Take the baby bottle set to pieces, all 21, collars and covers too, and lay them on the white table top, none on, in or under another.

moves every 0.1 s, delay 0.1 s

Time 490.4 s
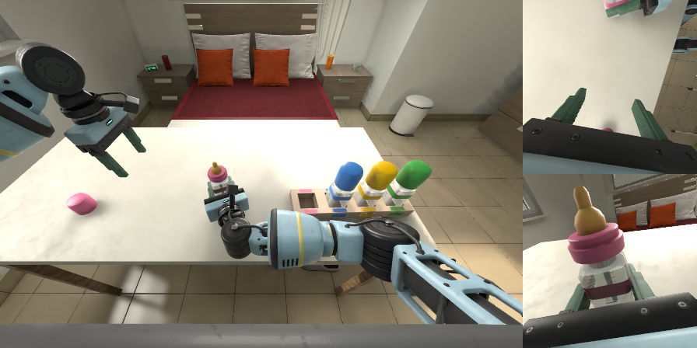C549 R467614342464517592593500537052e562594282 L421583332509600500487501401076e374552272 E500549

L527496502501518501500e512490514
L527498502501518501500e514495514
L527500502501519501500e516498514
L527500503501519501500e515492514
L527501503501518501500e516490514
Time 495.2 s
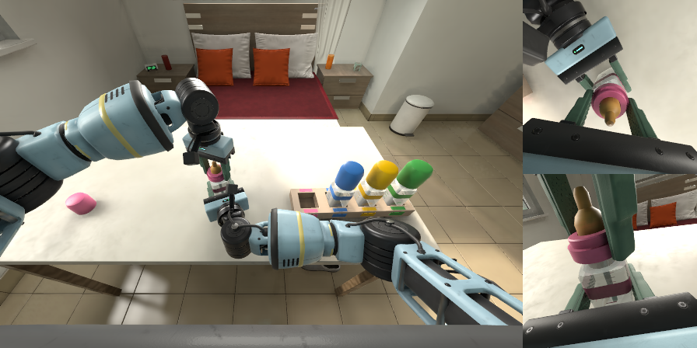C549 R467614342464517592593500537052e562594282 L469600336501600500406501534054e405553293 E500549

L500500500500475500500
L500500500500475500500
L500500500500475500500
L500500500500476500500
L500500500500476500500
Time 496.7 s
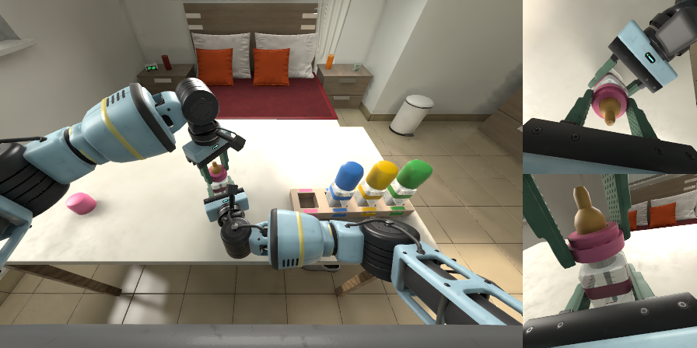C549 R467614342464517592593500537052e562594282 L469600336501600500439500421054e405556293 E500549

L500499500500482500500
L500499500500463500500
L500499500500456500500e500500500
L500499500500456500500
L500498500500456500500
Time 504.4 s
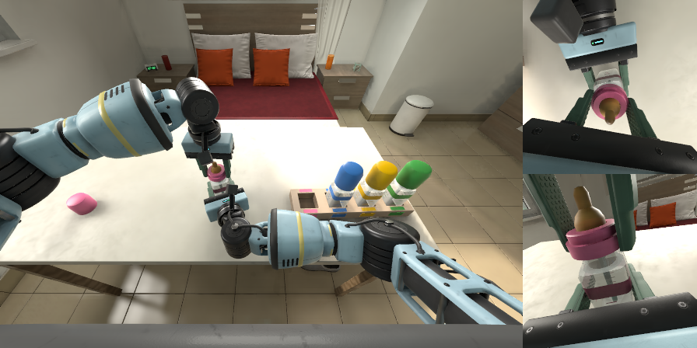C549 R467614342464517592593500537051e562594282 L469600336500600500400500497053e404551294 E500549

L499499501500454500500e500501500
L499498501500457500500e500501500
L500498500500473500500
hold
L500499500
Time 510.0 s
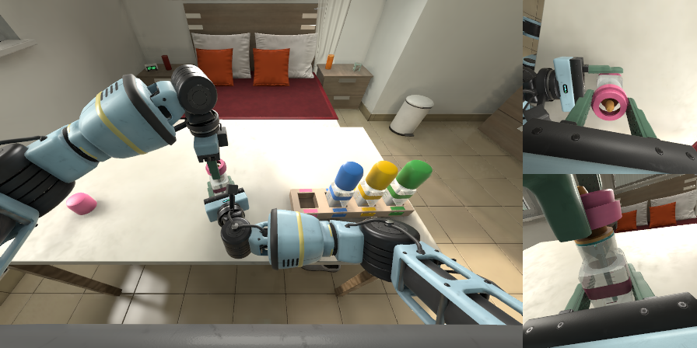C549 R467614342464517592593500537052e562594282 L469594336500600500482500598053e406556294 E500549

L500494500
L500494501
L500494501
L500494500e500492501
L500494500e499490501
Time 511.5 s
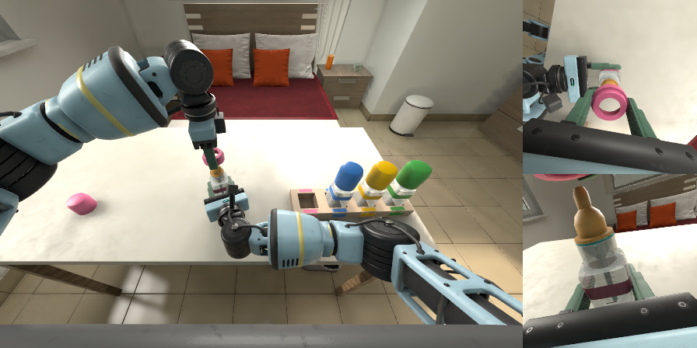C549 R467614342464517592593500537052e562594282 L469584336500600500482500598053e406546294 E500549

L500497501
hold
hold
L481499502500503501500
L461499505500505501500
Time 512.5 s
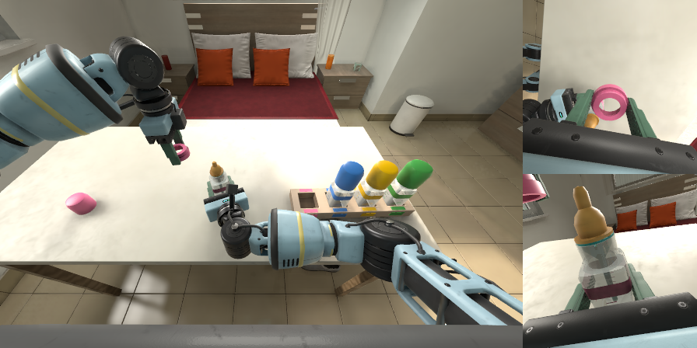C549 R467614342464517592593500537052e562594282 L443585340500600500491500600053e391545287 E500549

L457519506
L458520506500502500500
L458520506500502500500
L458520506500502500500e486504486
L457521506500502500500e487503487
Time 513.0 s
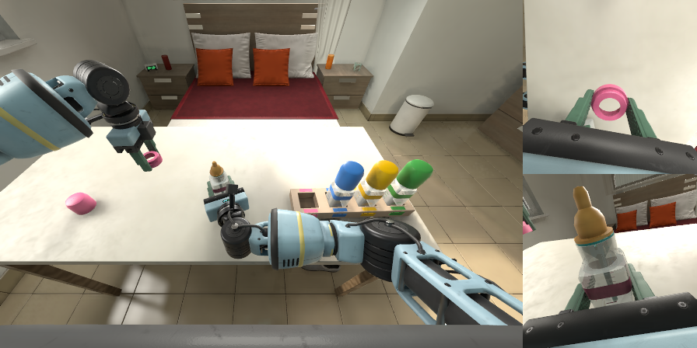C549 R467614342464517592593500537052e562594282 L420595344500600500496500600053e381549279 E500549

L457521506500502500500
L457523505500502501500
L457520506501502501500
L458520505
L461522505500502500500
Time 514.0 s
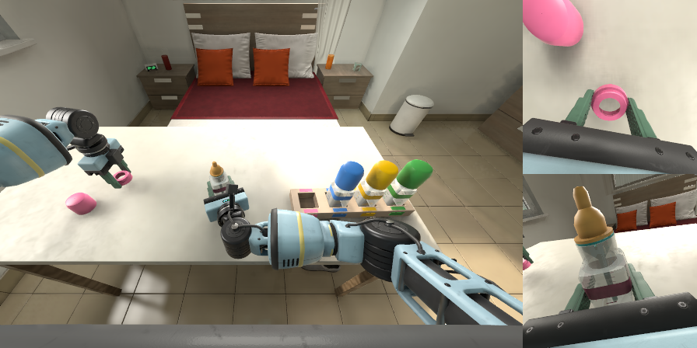C549 R467614342464517592593500537052e562594282 L385621348499600500501500600053e376557272 E500549

L501509500
hold
L500500500
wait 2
L500501500
L500502500
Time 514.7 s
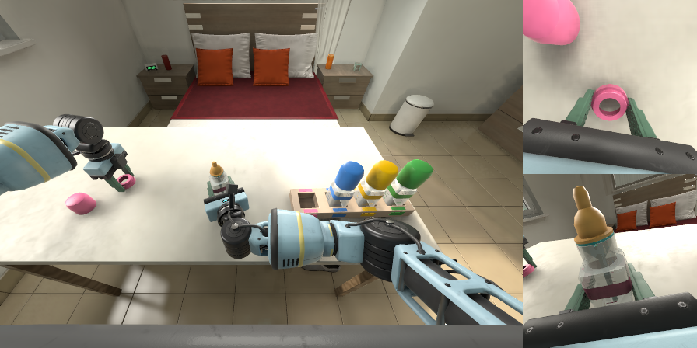C549 R467614342464517592593500537052e562594282 L385625348499600500501500600053e376559273 E500549

L500503500
L500503499
L500503499
L500503499500500499500
L500503500
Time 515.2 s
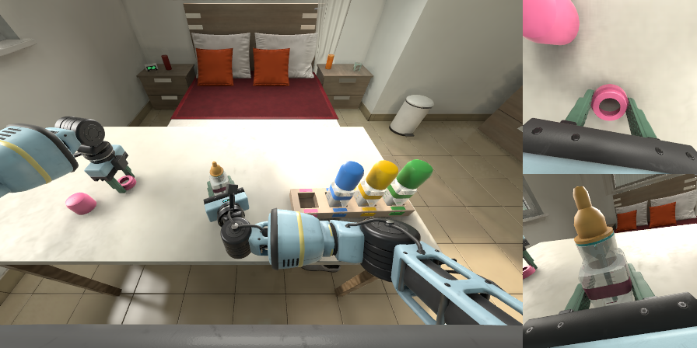C549 R467614342464517592593500537052e562594282 L385626348499600500501500600053e376559272 E500549

L500503500
L500503500
L500500500
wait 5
L500500500500500500515
hold
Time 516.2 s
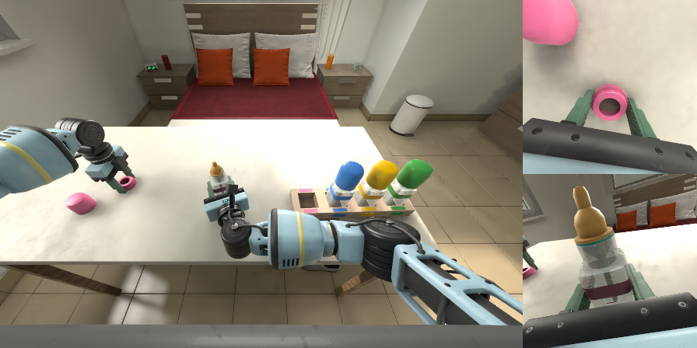C549 R467614342464517592593500537052e562594282 L385627348500600500501500600053e376560272 E500549

hold
hold
hold
hold
L501480499
L503461499500500500503
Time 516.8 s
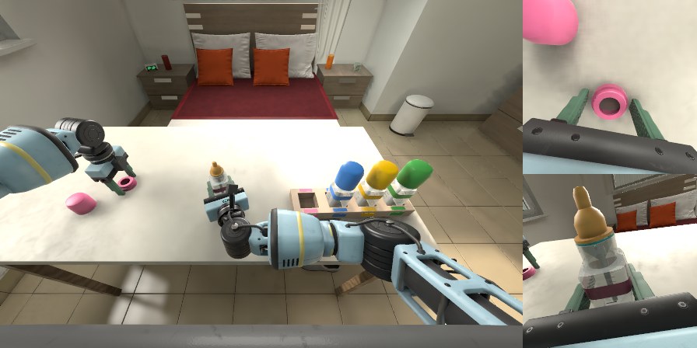C549 R467614342464517592593500537052e562594282 L385626348500600500501500600068e376560272 E500549

L512456498
L524464496500500500495
L532471495
L538476494500500500496e503490505
L541478494
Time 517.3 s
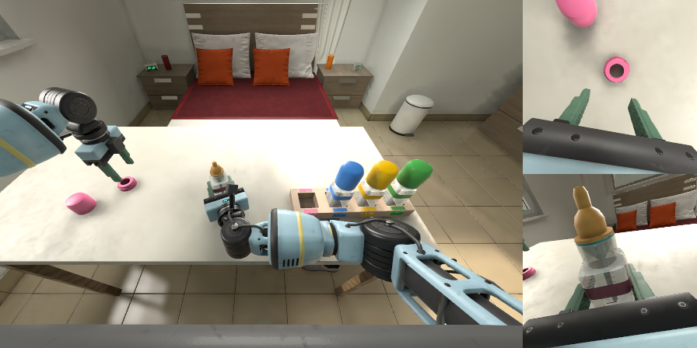C549 R467614342464517592593500536052e562594282 L396606346500600501501499600060e374554271 E500549

L541479494499500500497
L541480493499500500500
L542479493
L541479493
L541479493500500500495e513491514
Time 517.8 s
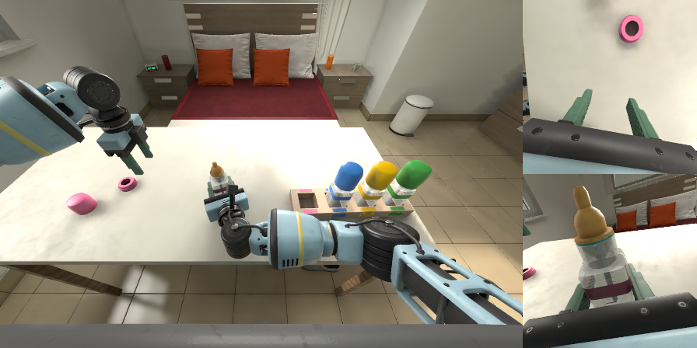C549 R467615342464517592593500536052e562594282 L418595342499600500501500600057e378551276 E500549

L542480493e515490515
L543481494500500500497e518492516
L544484495e521494517
L545488494e523495517
L545491494e525496517
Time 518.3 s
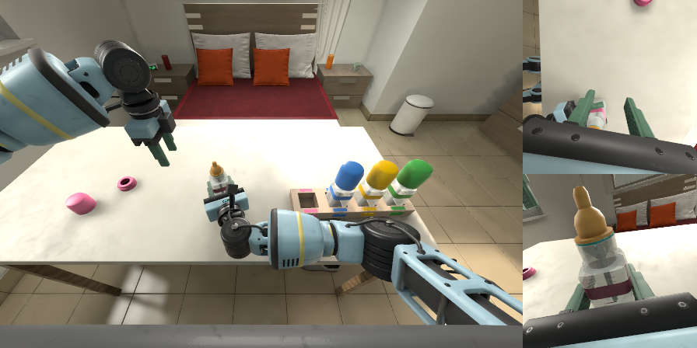C549 R467614342464517592593500536052e562594282 L442585339499600501501499600049e387546284 E500549

L545494495e527497517
L546497495e529498516
L545499496500500499497e529499515
L534509497
L521521498
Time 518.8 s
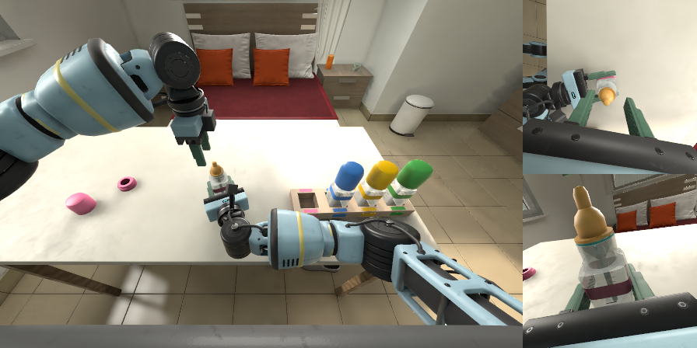C549 R467613342464517592593500537052e562594282 L466583336500600500501500600046e402544293 E500549

L509524499
L503524499
L500519500
L500514500
L500507500
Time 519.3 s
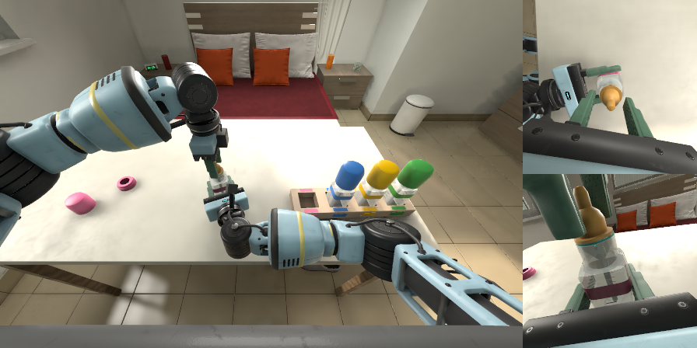C549 R467613342464517592593500537052e563594282 L469594335500600500501500600046e405550294 E500549

L500502500
hold
L500500500500500500477
hold
hold
hold
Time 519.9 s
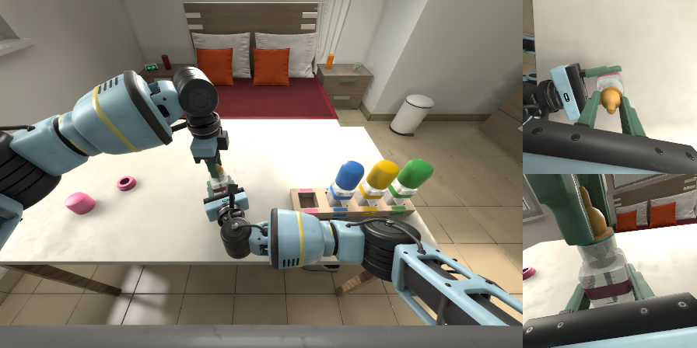C549 R467613342464517592593500537052e562594282 L470595335500600501501499600027e405551294 E500549

hold
L500500500500500500496
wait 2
L500499500
L500496501
L500494501
L500494500
L500494500
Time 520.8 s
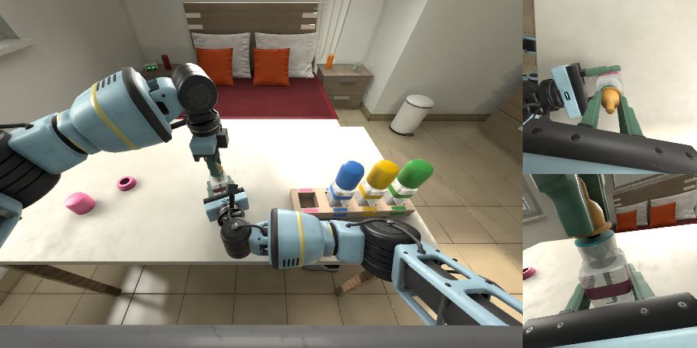C549 R467613342464517592593500537052e562594282 L469593335500600500501500600027e405550294 E500549

L500494500
L500494501
L500495500499500500500
L500495500
L499494500
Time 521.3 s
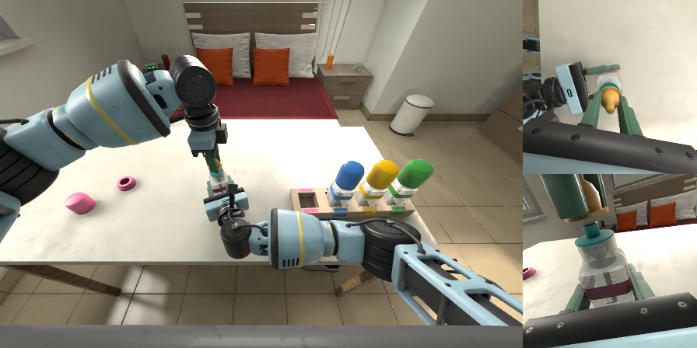C549 R467613342464517592593500537052e562594282 L469590335500600500501500600027e406549294 E500549

L499494500
L500494500
L500494501
L500494501
L500495500
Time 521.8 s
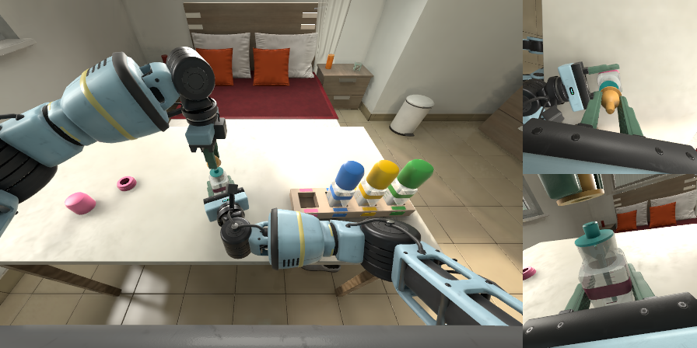C549 R467613342464517592593500537052e562594282 L469587336500600500501500600027e406547294 E500549

L500495500
hold
hold
hold
L480501493e481498491
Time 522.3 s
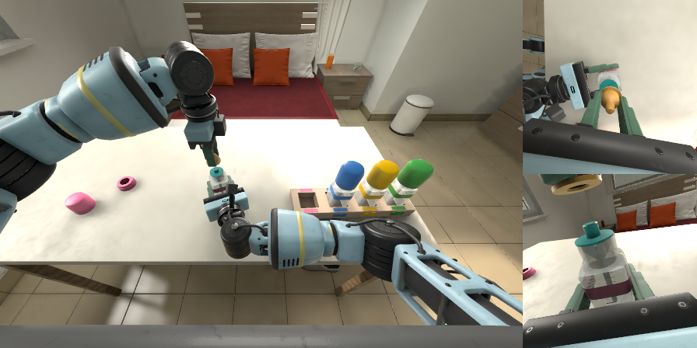C549 R467613342464517592593500537052e562594282 L469585336500600500501500600027e406546294 E500549

L460503485e462500482
L451505481e456503476
L453507481e460505475
L455507483
L456513482
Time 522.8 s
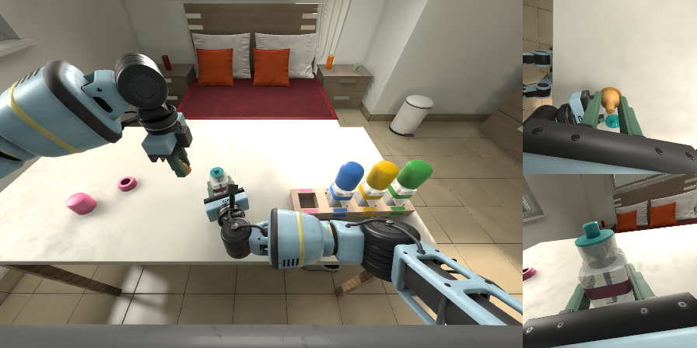C549 R467614342464517592593500537052e562594282 L448588328500600500501500600027e389547285 E500549

L456514482
L456516481
L457516481
L457515481
L457516481e475497462
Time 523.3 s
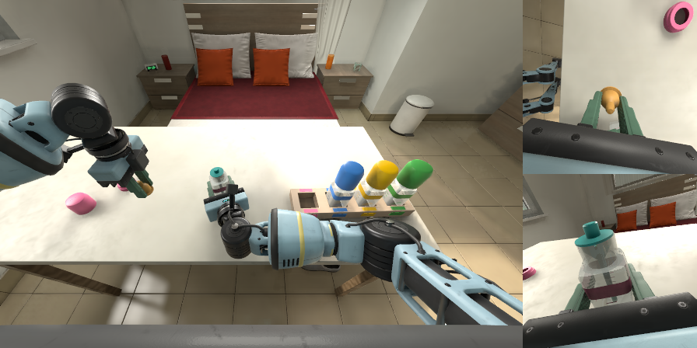C549 R467614342464517592593500537052e563594282 L425596318500600500501500600027e370551267 E500549

L457516482
L457516482
L457516481
L456516481
L456516481
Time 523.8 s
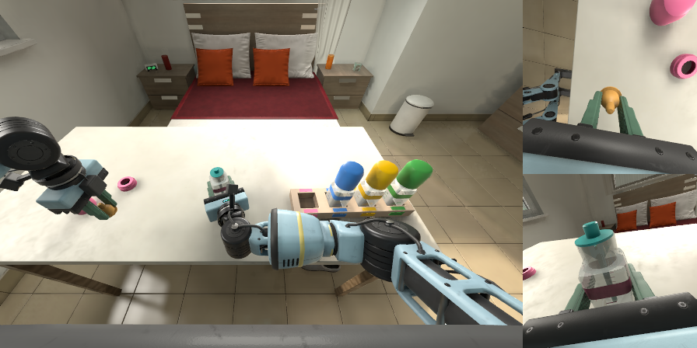C549 R467614342464517592593500537052e562594282 L401605308500600500501500600027e359550246 E500549

L458519482
L463522485
L476526490
L490529496
L498525499
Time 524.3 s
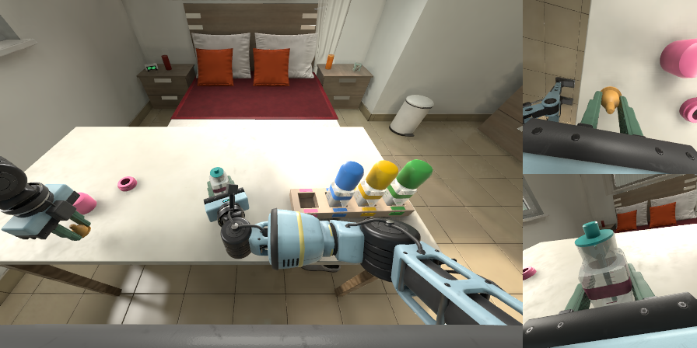C549 R467614342464517592593500537052e562594282 L383617301500600500501500600027e354547231 E500549

L500518500
L501509500
L500503500
L500500500
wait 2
L500501500
L501503501
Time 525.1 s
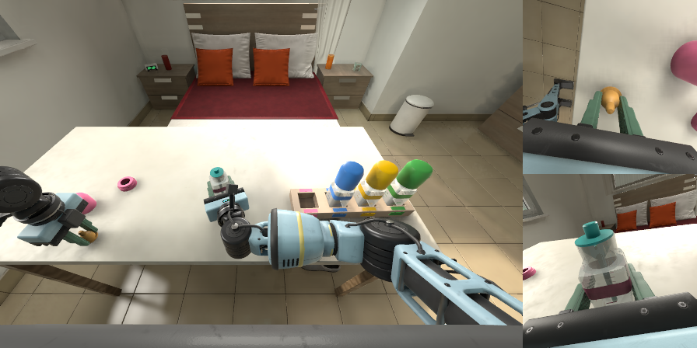C549 R467614342464517592593500537052e562594282 L383624301500600500501500600027e354549232 E500549

L501504501
L500503500
L500503500
L500503500
L501503500
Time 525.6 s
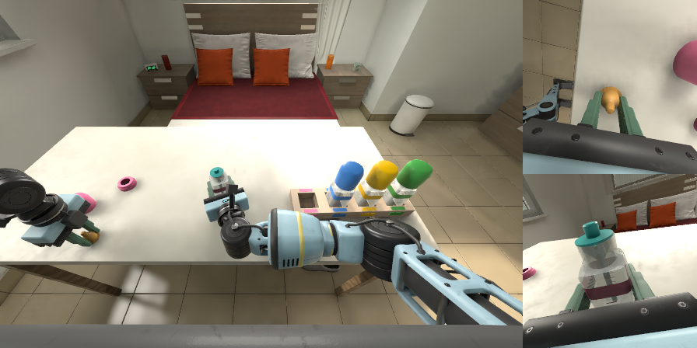C549 R467614342464517592593500537052e562594282 L383626301500600500501500600027e355550232 E500549

L501503500
L500500500
hold
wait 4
L500500500500500500517
hold
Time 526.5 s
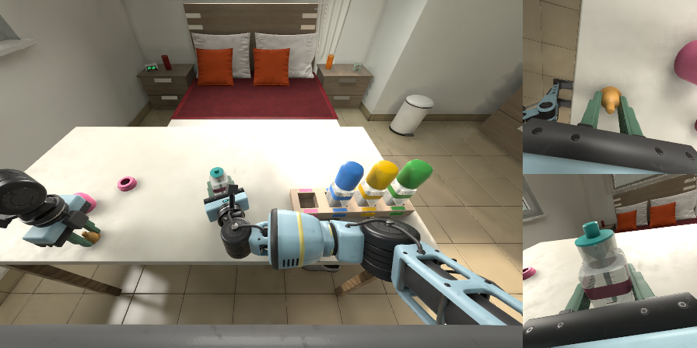C549 R467614342464517592593500537052e562594282 L383626301500600500501500600027e355550233 E500549

hold
hold
hold
hold
L501481501501501500500
L504462502
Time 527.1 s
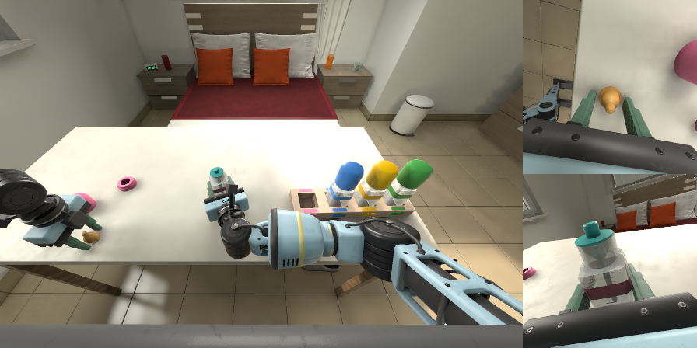C549 R467614342464517592593500537052e562594282 L383626301500600500501500600044e355550233 E500549

L515459506500500497500
L527467510500500494503
L535475515500500492500
L540479517500500491493
L542482518499500490500
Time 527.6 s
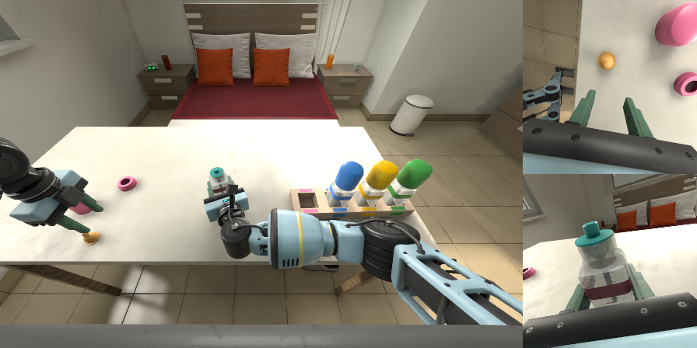C549 R467614342464517592593500536052e562594282 L396607306509600501501499600046e355548235 E500549

L542482518499500490500
L542482518500500490500e510502527
L542482518500500490497
L541482519500500490507
L541483519500500490500
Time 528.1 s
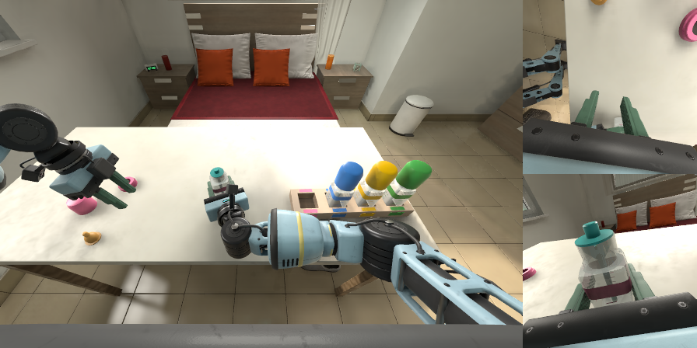C549 R467614342464517592593500536052e562594282 L418598316527596500501500600037e360551250 E500549

L541482519501500490500
L543484518500500490496
L544486517500500490500e517503526
L545489517500500490500e518503525
L545492516500500490500e519505523
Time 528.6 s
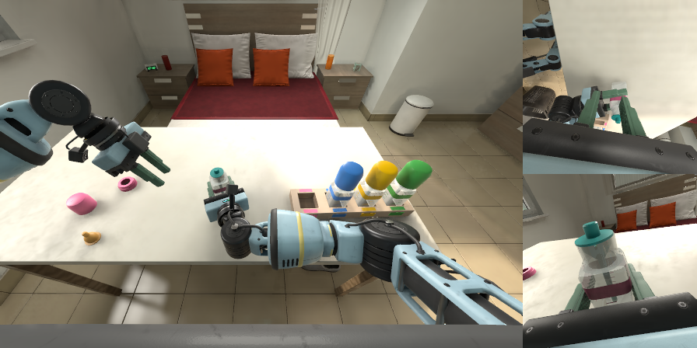C549 R467614342464517592593500537052e562594282 L442589325544590499502500600033e369554265 E500549

L545495516501500489500e520508522
L545497516501500489500e521509521
L545498515500500490497
L539501513500500491500
L529508510500500493500
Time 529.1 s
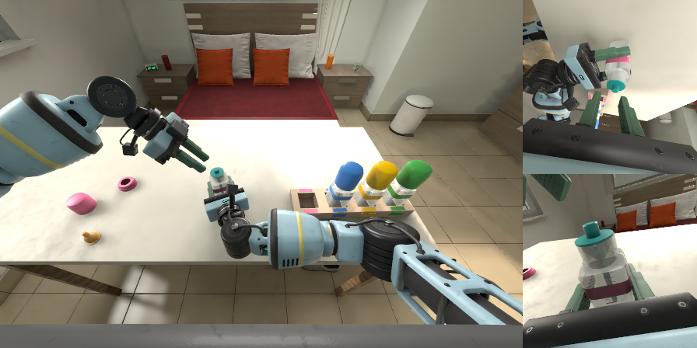C549 R467614342464517592593500536052e562594282 L466587334560580499502500600030e381558277 E500549

L515513505
L504514501
L500509500
hold
L500501500
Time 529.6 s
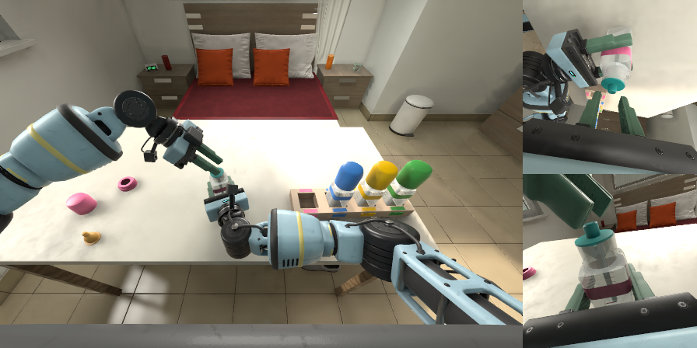C549 R467614342464517592593500537052e562594282 L472592335564577499502500600030e385562280 E500549

hold
hold
L499502500
L498504501500499499500
L498505501
L498505500
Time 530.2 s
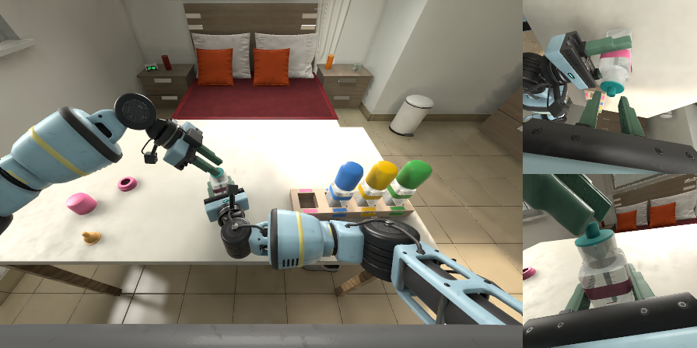C549 R467614342464517592593500537052e562594282 L471593336564577500501500600030e385563280 E500549

L499504500
L499504500
L499503501
hold
hold
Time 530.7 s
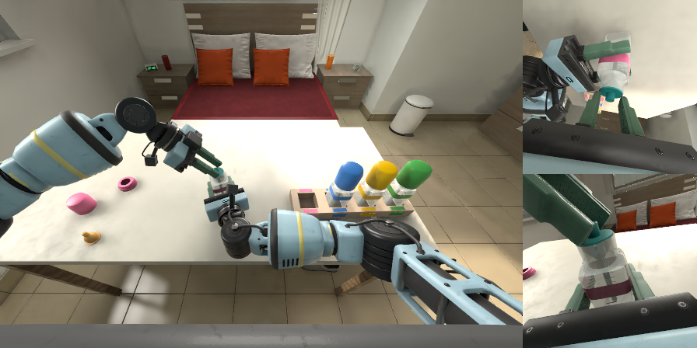C549 R467614342464518592593500537052e562594282 L471595336565576500501500600030e384564279 E500549

L500501500500500500478
hold
hold
hold
hold
L500501500500500500495
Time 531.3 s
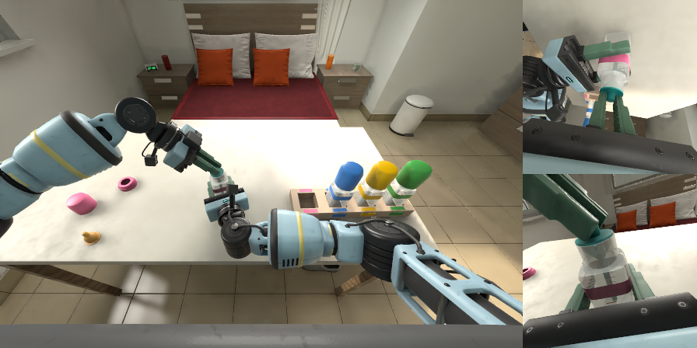C549 R467614342464518592593500536052e562594282 L471595336565576500501499600013e384564279 E500549

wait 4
L500500500
L501497500
L501495500
L501494500500500501500
L501494500
L501494500
L501494500499500500500
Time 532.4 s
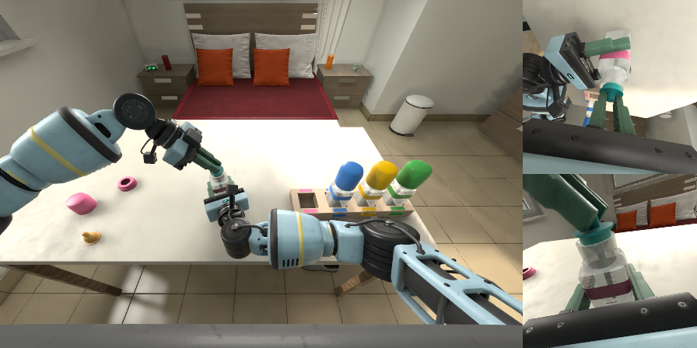C549 R467614342464517592593500537052e562594282 L471593336564577500501500600013e385563279 E500549

L501494501
L501495501
hold
hold
hold
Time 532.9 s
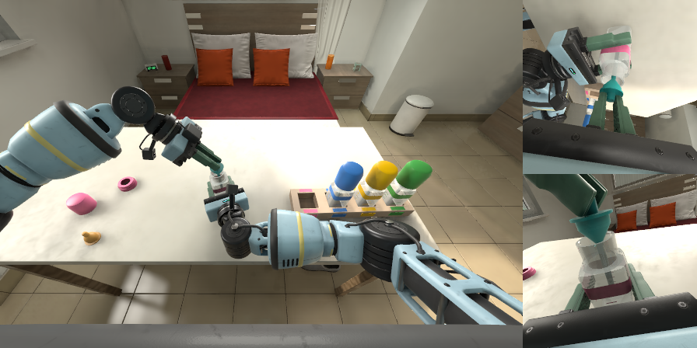C549 R467614342464517592593500537052e562594282 L471590336564577499501501600013e385562280 E500549

L499488500
L499475500
L499469500e499484504
L500470500e500484504
L500470500e501486504
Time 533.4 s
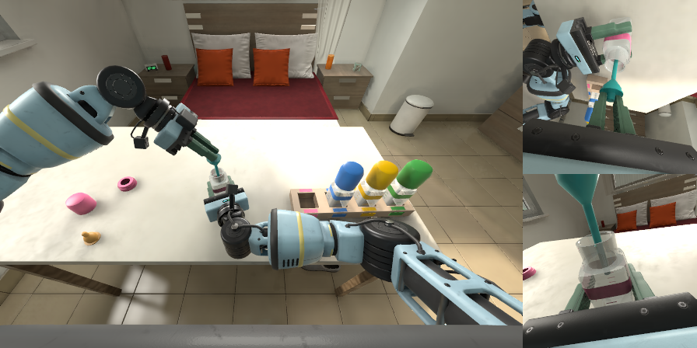C549 R467614342464517592593500537052e562594282 L471580336564577499501500600013e385557281 E500549

L500470500e502486503
L499472499
L499472500501500499500
L500484501
hold
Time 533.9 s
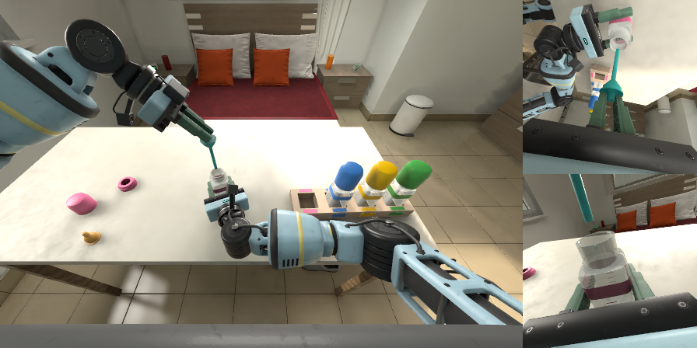C549 R467614342464517592593500536052e562594282 L471565336564576500501500600013e386551283 E500549

L500500500
hold
R500500500500500500521 L498501499500501501500
L489504498504505504500
L478507496508510507500
L473509495510511509500
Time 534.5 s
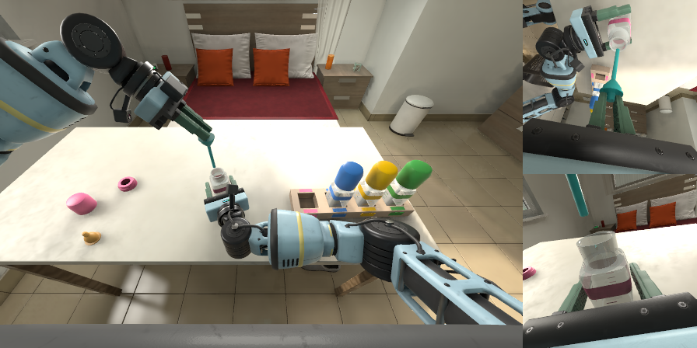C549 R467614342464517592593500537071e562594282 L469565336563578500504497600013e386550283 E500549

L472510494510511509500
L472509494509512509500
R501500498 L473508495509512510500
R504499491 L474508495510512510500
R507497482 L473509495510511509500
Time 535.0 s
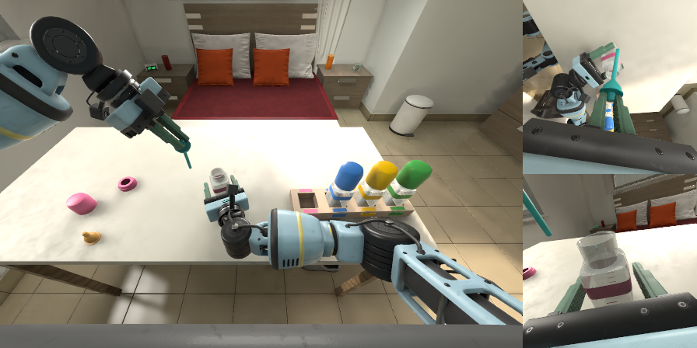C549 R467614342464517592593500537073e563594282 L454570333549587503527482595013e379549277 E500549

R509496477 L473510495510511509500
R509496477 L474510495510512509500
R509497478 L474510494509512509500e486497484
R510497478 L474510494509511509500
R512496478 L476510494510511509500
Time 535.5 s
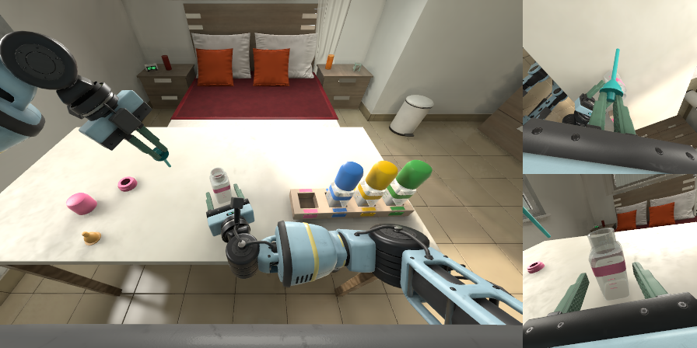C549 R471612330464518592593500537073e568597279 L440575330535593511551472581013e372549269 E500549

R516496480500501500500 L477512494510512509500
R525498484500504500500 L477513494510512510500
R532498488500506500500e520503494 L478514493509511509500
R536497492500507500500e522501495 L479514492509511509500
R537497494501507500500e523500493 L479515492510511509500
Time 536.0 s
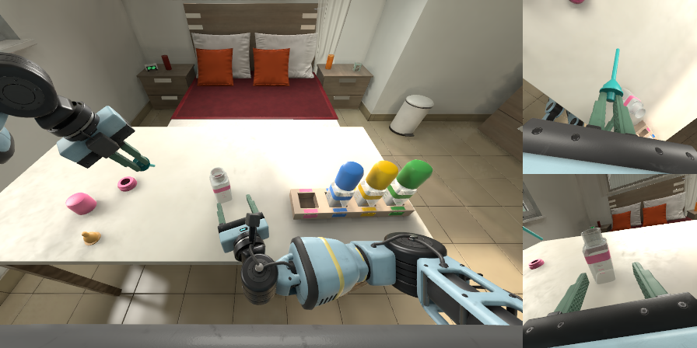C549 R483611320468518593595500532073e577599276 L427582327523595522572468562013e365549259 E500549

R537498494501507500500e524501491 L479515493510512509500
R537498493500507500500e524500490 L479515493510512509500
R537498492500508500500e523500490 L479516493510511509500
R537497493500508500500e523498490 L479516492510511509500
R537498493500507500500e525498489 L480516492510511509500
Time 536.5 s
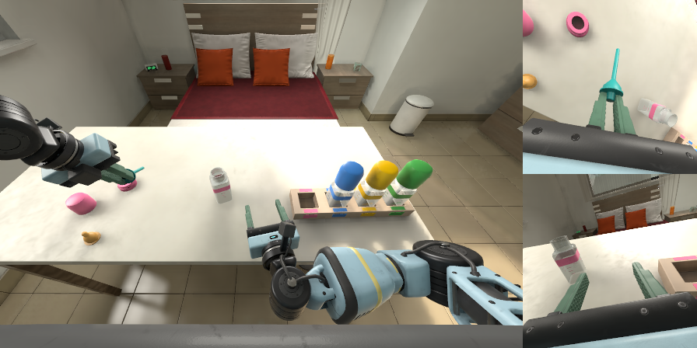C549 R503609316481517597598500520073e590599271 L415590323513592536588472539013e358549245 E500549

R538497493500507500500e526497488 L480515493510511509500
R537499494500506500500e526495488 L480515493509512509500
R536499497501506500500e526492488 L480514492510512509500
R533501499e526490488 L480515492510511509500
R531501500500502500500 L481515493510511509500
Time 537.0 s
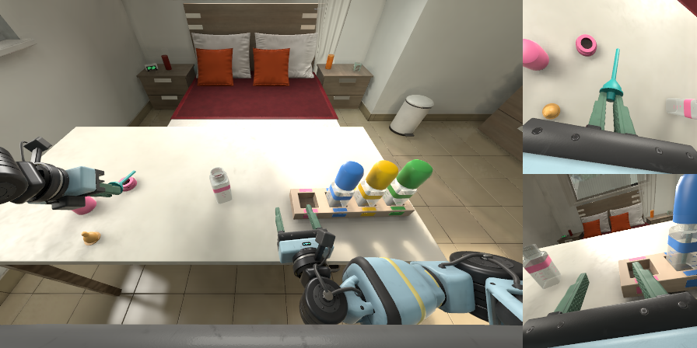C549 R523608313492517598600500508073e604596265 L404598319507586551598483514013e354546230 E500549

R530501501500502500500 L482516493510511509500
R529501502 L483516493509511508500
R529502502500501500500 L485519495507509506500
R529502502500501500500 L489524497505506505500
R530502503500502500500 L495528498
